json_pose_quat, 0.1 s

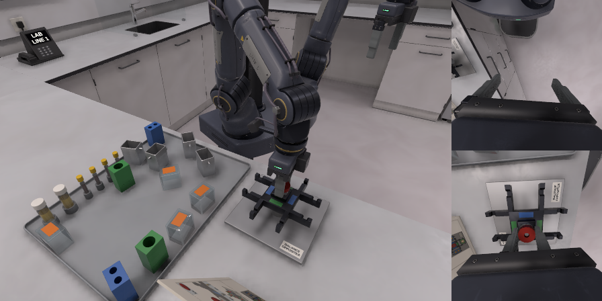R 426 -324 1007, 0 0 -100, -37 93 0, 33. L 356 125 1226, 0 0 -100, 0 100 0, 110. Base. Camera 706 -691 1471, -64 46 -62, 60 80 -2
{"right": {"position": [0.426, -0.324, 1.007], "rotation": [0.001, 0.191, -0.982, -0.002], "gripper": 0.033}, "left": {"position": [0.356, 0.125, 1.226], "rotation": [0.001, 0.000, -1.000, 0.000], "gripper": 0.110}, "base": [0.000, 0.000, 0.000]}

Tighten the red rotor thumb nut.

{"right": {"position": [0.428, -0.323, 1.007], "rotation": [0.001, -0.048, -0.999, -0.002], "gripper": 0.027}}
